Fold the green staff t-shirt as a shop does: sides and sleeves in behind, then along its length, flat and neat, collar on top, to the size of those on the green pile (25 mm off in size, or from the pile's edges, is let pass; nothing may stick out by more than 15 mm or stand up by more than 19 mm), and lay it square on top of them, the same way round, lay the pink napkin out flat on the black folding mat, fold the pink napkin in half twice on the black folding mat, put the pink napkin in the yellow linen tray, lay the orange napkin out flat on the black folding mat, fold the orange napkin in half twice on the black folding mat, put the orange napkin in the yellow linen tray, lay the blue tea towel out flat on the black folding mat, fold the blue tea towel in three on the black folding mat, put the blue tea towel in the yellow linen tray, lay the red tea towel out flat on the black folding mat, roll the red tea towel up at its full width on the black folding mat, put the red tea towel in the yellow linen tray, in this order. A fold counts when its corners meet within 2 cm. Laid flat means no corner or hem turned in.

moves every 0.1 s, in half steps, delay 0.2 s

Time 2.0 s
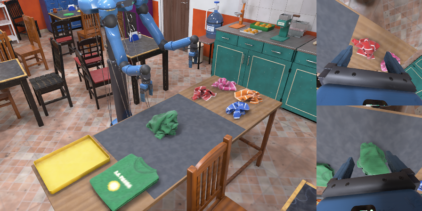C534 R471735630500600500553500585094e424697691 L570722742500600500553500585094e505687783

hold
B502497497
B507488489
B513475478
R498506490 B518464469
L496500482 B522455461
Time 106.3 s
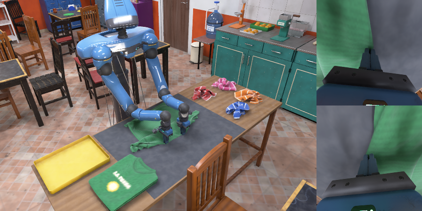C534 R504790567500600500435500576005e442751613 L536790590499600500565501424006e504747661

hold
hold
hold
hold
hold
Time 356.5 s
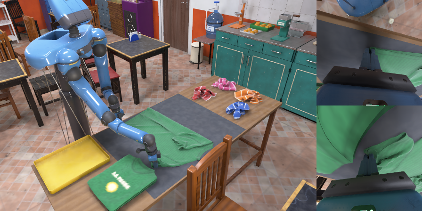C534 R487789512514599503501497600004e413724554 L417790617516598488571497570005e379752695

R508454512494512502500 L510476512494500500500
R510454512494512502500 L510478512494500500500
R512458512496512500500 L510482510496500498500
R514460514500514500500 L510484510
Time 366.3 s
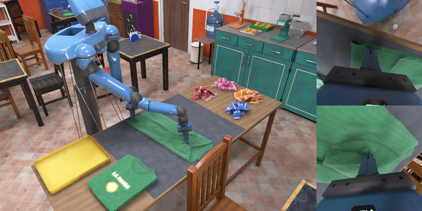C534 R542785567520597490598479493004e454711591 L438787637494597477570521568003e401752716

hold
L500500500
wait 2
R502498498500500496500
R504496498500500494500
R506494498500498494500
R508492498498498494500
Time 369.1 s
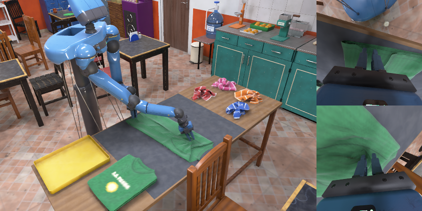C534 R551784568542590489591458503018e449718593 L442787641504599486571507570018e401752716

R500478502500500500500 L510476504496500488500
R500472502 L510468504498500488500
R500470500 L508464504498500488500
R498468500500500500510 L510464504498498490510
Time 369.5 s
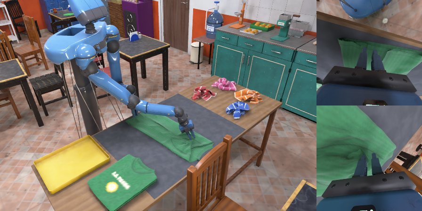C534 R552782568544589488590456504018e449718593 L444784643510598484572504570018e400752718

R488466500498494506500 L514464502496494492500
R474462502496488514503 L520464498496490494504
R458456505496484518500 L528464490496488494500
R446454507496484518504 L532466485496486494503
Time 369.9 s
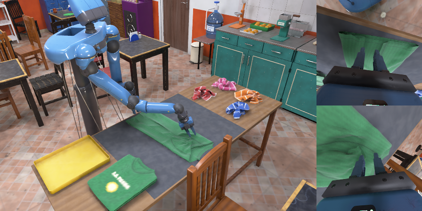C534 R551774569543590489591458505028e448719593 L446776643518597482571500571028e400752717

R440458509496486518500 L532466481496486496500
R442462509496484518503 L530468480496488496503
R454472507496484518500 L526476484496488494500
R466482503496486516500 L518486490496488494500
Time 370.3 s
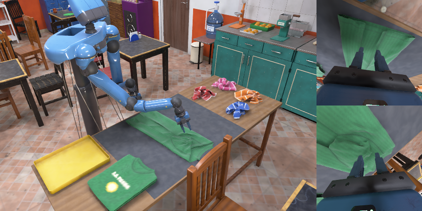C534 R540765570532594490594470517035e445723594 L453769640523595481563500578035e404752711

R482492502498492512500 L508494496
R494498502 L502496498
hold
hold
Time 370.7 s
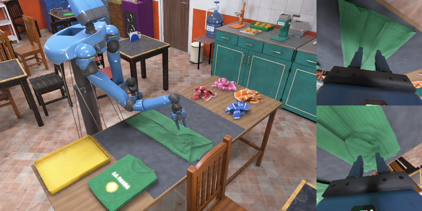C534 R532760571523597490594481527038e444724594 L457765638528594481557500582038e406752708

hold
hold
R500506498496492504500
R498516496494484508500
R498532494496480508500
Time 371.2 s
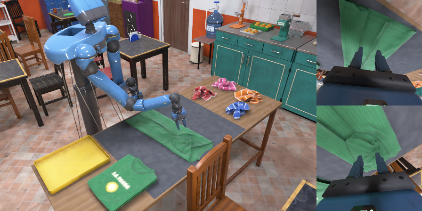C534 R532760571522597490594482527038e444724594 L457765638528594481557500582038e406752707

R500544492496480508500
R500552490494482510500 L500500500
R498554488494482510500
R498550490496482508500
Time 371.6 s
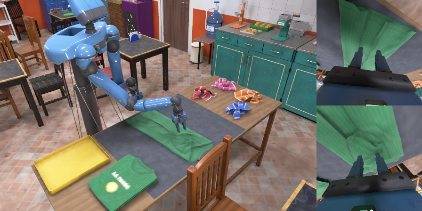C534 R532767570517598489591489540038e445723594 L457765638528594481557500582038e406752707

R500544492496484506500
R500540496496490504500
R500536500
R500532502
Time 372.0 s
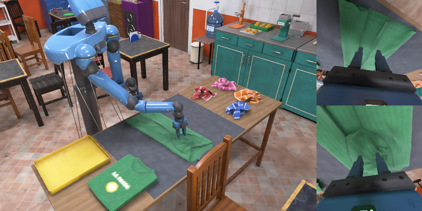C534 R532778568512598487585496552038e447720593 L457765638528594481557500582038e406752707

R500528502
R500522500
R500514500
hold
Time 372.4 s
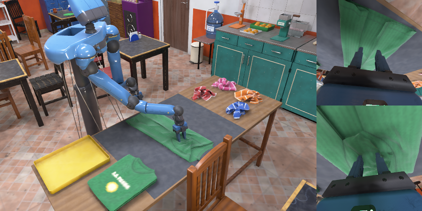C534 R532786568511598487584498554038e448720593 L457765638528594481557500582038e406752707

R500500500
R502488496
R506474492
R510466486
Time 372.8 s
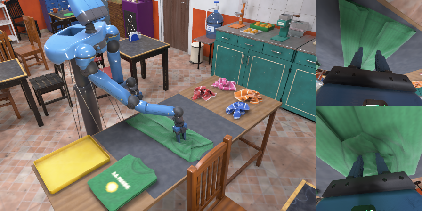C534 R532788568512598487584497554038e448719593 L457765638528594481557500582038e406752707

R510468484
R512482482498500498500
R516494480494500496500
R516500478492500494500
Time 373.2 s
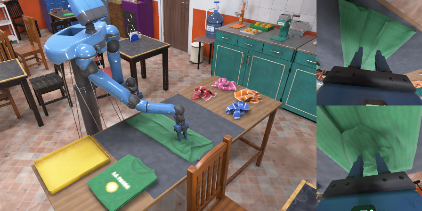C534 R534782565512598487584497554038e450717592 L457765638528594481557500582038e406752707

R514502482494500494500
R508506490496500496500
R502512494
R500522498
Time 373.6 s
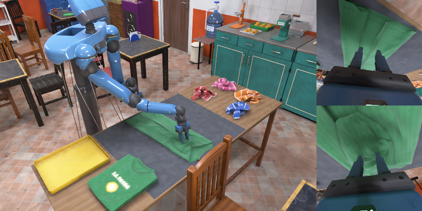C534 R537781561515597482584497554038e451715591 L457765638528594481557500582038e406752707

R500526498
R500522498
R502514498
R500506500
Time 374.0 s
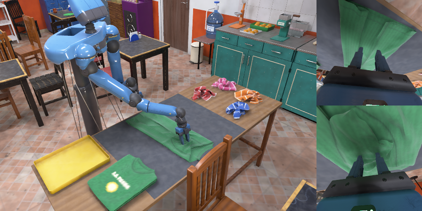C534 R538786560516597482584497554038e452713590 L457765638528594481557500582038e406752707

hold
R498492504500494500500
R498482506500490500500
R494470510500488500500
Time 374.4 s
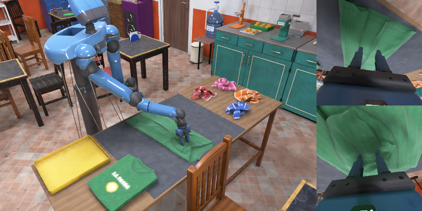C534 R538788560516597481584496554038e453712590 L457765638528594481557500582038e406752707

R488458514502488500500
R486452516502488500500
R484450516500486500500
R478448522500484500500
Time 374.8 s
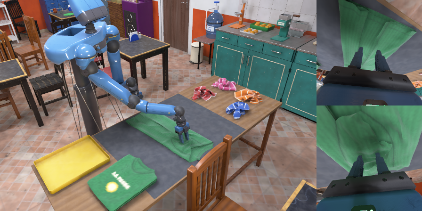C534 R536781562518597483579496561038e449718591 L457765638528594481557500582038e406752707

R472448526500480500500
R468446529500478500500
R466448529500478500500
R470458524500478502500
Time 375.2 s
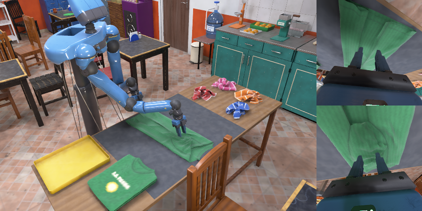C534 R532770566520597486571496571038e443725594 L457765638528594481557500582038e406752707

R480472518500478502500
R490488510
R498498502500496500500
R500500500
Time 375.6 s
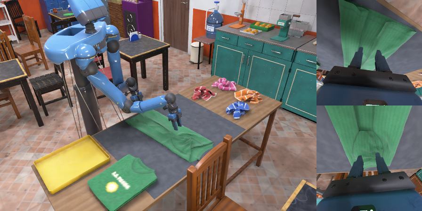C534 R525760572522597489558496582038e439729595 L457765638528594481557500582038e406752707

hold
R500500498502502502494
R502506488502510502500
R506516476504520502487
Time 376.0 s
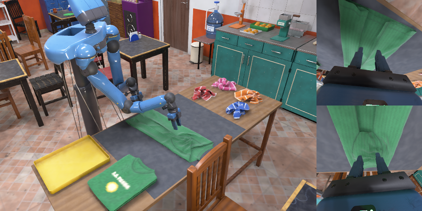C534 R525760572522597490556496583038e438730595 L457765638528594481557500582038e406752707

R513530460504526502500
R521540446504526502481
R523548440504526502500
R521550444504526502493
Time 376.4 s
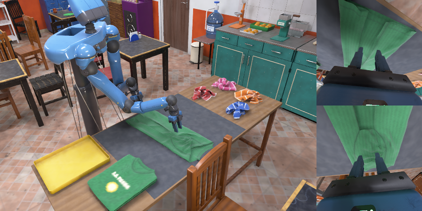C534 R526764567519598489567495574028e441727593 L457765638528594481557500582038e406752707

R515546452504526502500
R509540464502524502500
R504536478500514500500
R502532490500504500500
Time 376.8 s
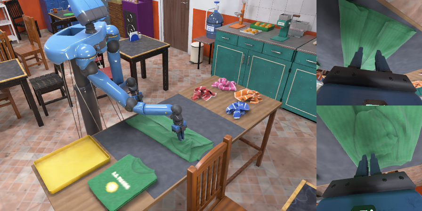C534 R531775555515598489580494559012e446719587 L457765638528594481557500582038e406752707

R502528494
R502526494
R502526496
R502522496
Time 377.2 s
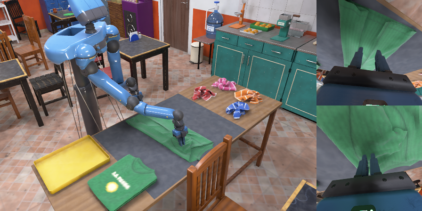C534 R531783551513599489584495554012e449715584 L457765638528594481557500582038e406752707

R500516498
R500510498
R500506498
R500500500500500500504
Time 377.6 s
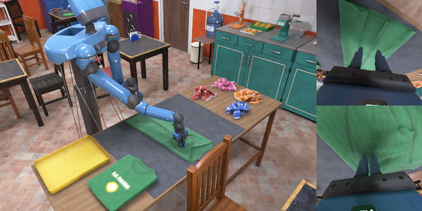C534 R532788550513599489584495554012e450713584 L457765638528594481557500582038e406752707

R498490502500492498500
R496482504498484498500
R492470508498482498500
R492458512498480498500
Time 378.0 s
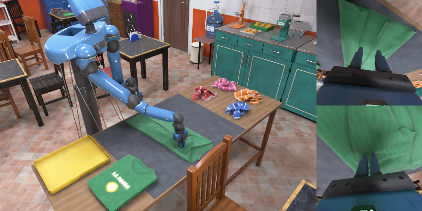C534 R532787551514598489582494556012e450714584 L457765638528594481557500582038e406752707

R488456514496480498500
R486458516496480498505
R482462520498478500500
R478466526496474500505
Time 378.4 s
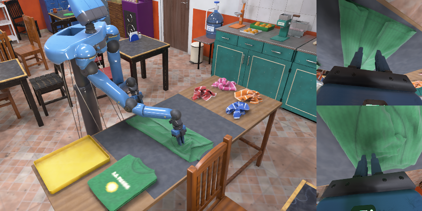C534 R530779553518598489573494568016e444721586 L457765638528594481557500582038e406752707

R471466532496474500500
R467466539496474502505
R465466543496474502500
R465468545496474500504
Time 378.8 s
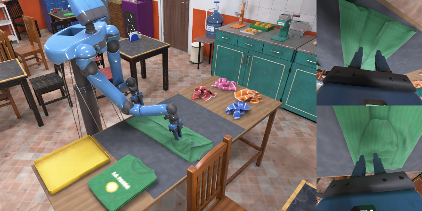C534 R525771558520597490559496580026e438728589 L457765638528594481557500582038e406752707

R469472544496472500500
R473476540496472502505
R480482530496474502500
R488490520496476502500
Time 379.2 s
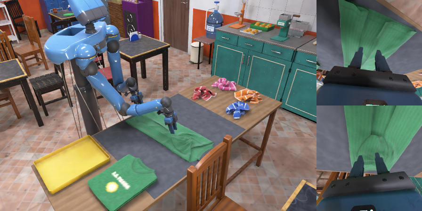C534 R518764568522597491541499591035e432734594 L457765638528594481557500582038e406752707

R496496510498486500500
R498498502500496500500
hold
hold
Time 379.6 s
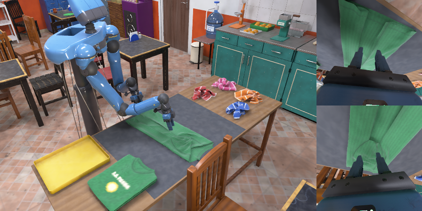C534 R515761573523597492526502597040e430736596 L457765638528594481557500582038e406752707

R500500500
B498505494
B495513482
B492521470
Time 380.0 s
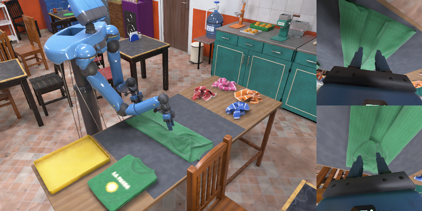C534 R515761572523597492526502597040e430736596 L457765638528594481557500582038e406752707

B490529459
B487537450
B486543442
B485547436
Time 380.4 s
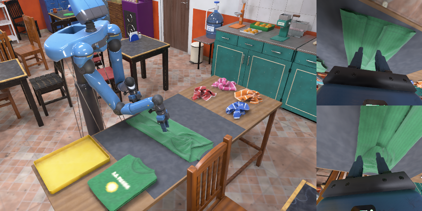C534 R503761569522597490536502593040e423736600 L452765640526594478566500576038e408752713

B484549431
B484550430
B485549432
B485546436
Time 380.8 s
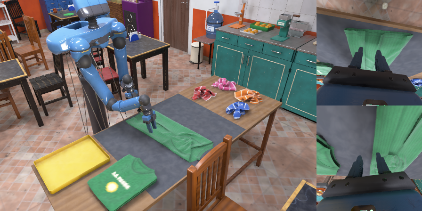C534 R479761567519597486554502584040e407736613 L444765646521594473579500561038e415752727

B486541442
B487537449
B490530459
B492521470
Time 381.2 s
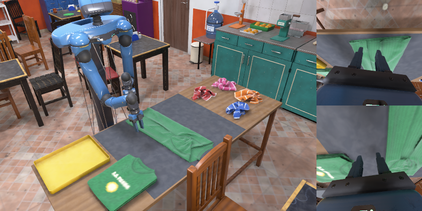C534 R457761569516597482569502573040e395736628 L437765654515594470589500545038e424752738

B495512482
hold
hold
hold
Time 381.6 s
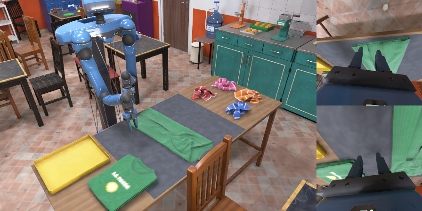C534 R448761572515597481574502567040e390736637 L435765658513594468593500538038e430752744

hold
hold
hold
R500494500 L500494500
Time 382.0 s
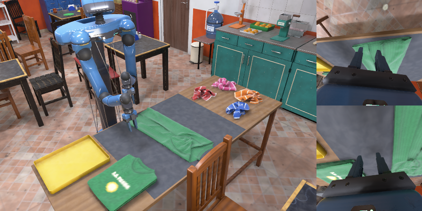C534 R448761571515597481574502567040e390736636 L435765657513594469593500538038e430752743

R500482498e500482500 L500480498e500482500
R500466498e500464500 L500464500e500464502
R500452500e500456500 L498454502e500456500
R498448504e502458498 L498450502e500458494
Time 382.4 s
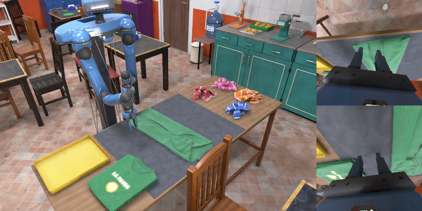C534 R448758571515597481574502567040e390734636 L435762657513594469593500538038e430750743

R500452502e500458500 L500454500e500460496
R500460500e500460500 L500460500e500460500
R500460500e500460500 L500460500e500460502
R500460500e500460500 L500460500e500460500
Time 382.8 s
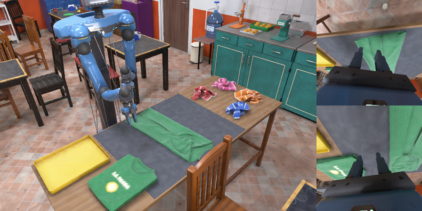C534 R448748571515597481574502567040e390725636 L435751657513594469593500538038e430741742

R500462500e500460500 L500464500e500460502
R500474500e496464504 L500474502e500462508
L500488502e500478508
hold
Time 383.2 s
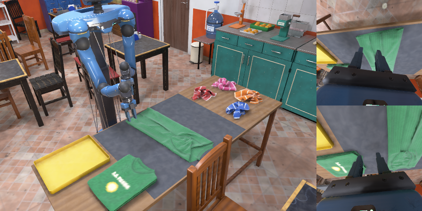C534 R448739571515597481574502567040e390716636 L435743657513594469593500538038e430732742

R498500500
hold
R500498500
R500498502500498500500 L500500500500496500500
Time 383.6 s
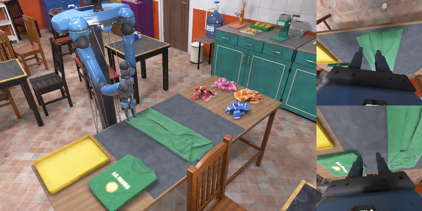C534 R448739571515597481574502567040e390713637 L435743657513594469593500538038e430729744

R500500504500488502500 L502500502500486504500
R498504508500478504500 L504502504500474506500
R496506514498474504500 L506506504500468506500
R494510518498474504500 L510510504500468506500
